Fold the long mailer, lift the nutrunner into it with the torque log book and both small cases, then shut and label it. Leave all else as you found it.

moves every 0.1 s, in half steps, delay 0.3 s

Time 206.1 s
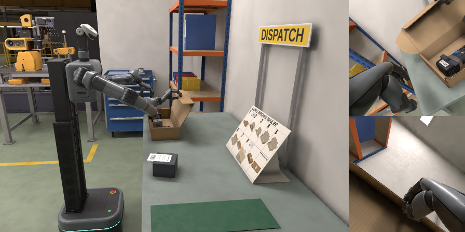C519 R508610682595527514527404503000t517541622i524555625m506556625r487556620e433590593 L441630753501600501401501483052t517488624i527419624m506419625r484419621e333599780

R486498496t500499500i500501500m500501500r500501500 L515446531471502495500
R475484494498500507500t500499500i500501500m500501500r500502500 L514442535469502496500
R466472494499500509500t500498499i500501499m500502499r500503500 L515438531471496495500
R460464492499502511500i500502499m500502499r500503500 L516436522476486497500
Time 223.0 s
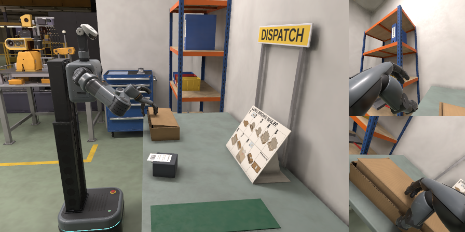C519 R452642675509600503595491529066t517508624i527589625m506592625r484588621e422599575 L443624744584554499460562432057t517490624i527417625m506417624r484416621e326591781

Rm500496500
Rm500496500
hold
Rm500496501
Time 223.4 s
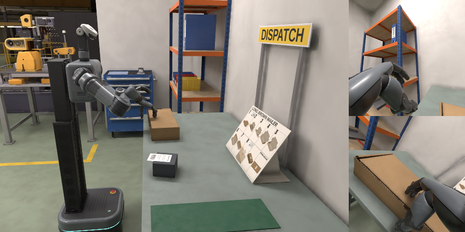C519 R451646675505600501596495529072t517503624i528590624m506592624r484590621e422600576 L443624744584554499460561432057t517490624i527417625m506417624r484416621e326591781

Rm500496501
R497498499 Lt500497500i500503500m500503500r500503500
R496480499 Lt500492500i499509500m500508500r501508500
R496456499501500497500 Lt500497500i500502500m500501500r501506500
R489432497502500493500m500502500 Lt500487499i500507500m500503500r500505500
R482426496503500491500 L497498505501496497500t500498500i500503500m500504500r500503500
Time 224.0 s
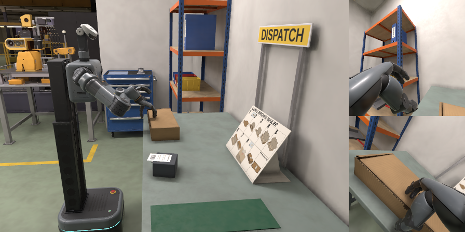C519 R450645675504600501596496529070t517503624i528590624m506588625r484590621e422600576 L443624744584554499460561432054t517489624i527418625m506418624r484418621e326591781

R486448496502500493500m500503500 L486494534506480487500t500496500i500505500m500505500r500504500
R493478498 L477488558513466481500t500499500m500505500
R498494501499500498500 L485492543510476486500t501489498i500506499m500502499
R501500502e503496501 Lt500499500i500501500m500502500
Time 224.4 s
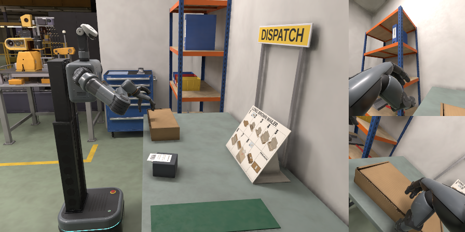C519 R448631674509600503595490529071t517503624i528590624m506589625r484590621e423597575 L442623745586552502464563431040t517481624i526425625m506424624r485425621e326591781

Re503494501 L501500502t500494499i500504500m500502500
Lt499504501i500498501m500500501
hold
B500500496
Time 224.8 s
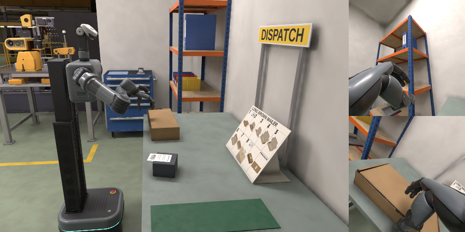C519 R447630674510599503595489529071t517503624i528590624m506590625r484590621e424596575 L440622753588544517478569431031t517476623i526429624m506427624r485427621e324595778

Lt500502500 B499500490
B498500481
B498500473
B498500466
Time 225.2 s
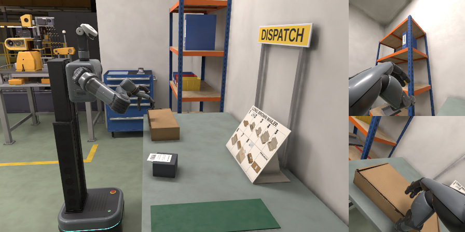C519 R447630674510599503595489528071t517503624i528590624m506590625r484590621e424596575 L440622753588544516478569431034t517478624i526428625m506427625r485427621e324595778

R501500497 L501498497 B497500460
R501500497 B497500453
L499500498 B496500447
B495500442
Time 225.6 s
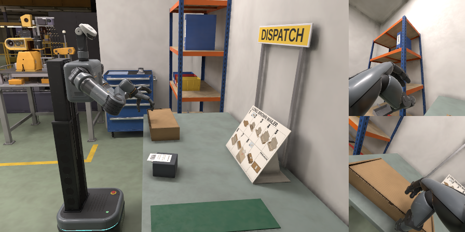C519 R447630664511599502597489520071t517503624i528590624m506590625r484590621e416596569 L447622743589544509472569433035t517479624i526428625m506427625r485427621e332595779

R497500499500502500500 B495500438
B495500433
B495500428
L501500497 B495500424
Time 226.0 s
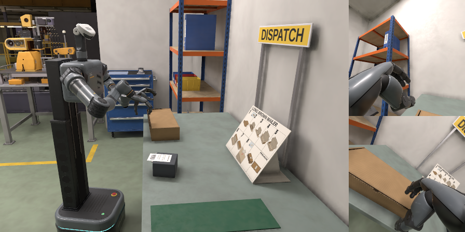C519 R445630646511599500599489503071t517503624i528590624m506590625r484590621e399596557 L458622724589544494461569439035t517479624i526428625m506427625r485427621e349596778

R499500498 B494500421
B494501419
B494501417
B493501417
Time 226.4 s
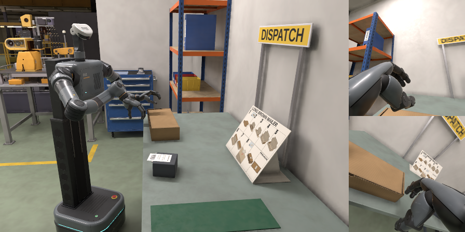C519 R437630622510599498598489481071t517503624i528590624m506590625r484590621e374596547 L467622695586544474449569449035t517479624i526428625m506427625r485427621e373596773

B493500418
B494500418
B494501419
B494501421
